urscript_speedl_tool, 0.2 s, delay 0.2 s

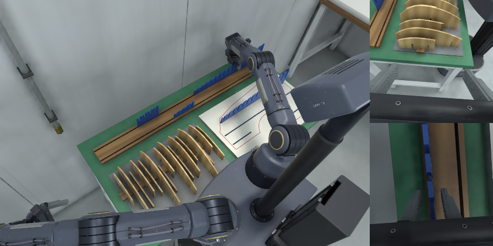R 355 1143 1176, 27 94 21, 61 0 -79, 32. L -321 980 270, 61 64 46, 61 0 -79, 110. Base. Camera 1191, 5 83 56, 100 -5 0

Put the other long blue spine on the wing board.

speedl(in_tool([0.000, 0.000, 0.000, 0.00, 0.00, 0.00]), a=5) # right
rq_move(255) # right
speedl(in_tool([0.000, 0.000, 0.000, 0.00, 0.00, 0.00]), a=5) # left
rq_move(0) # left
set_base([0.000, 0.000, 0.00])
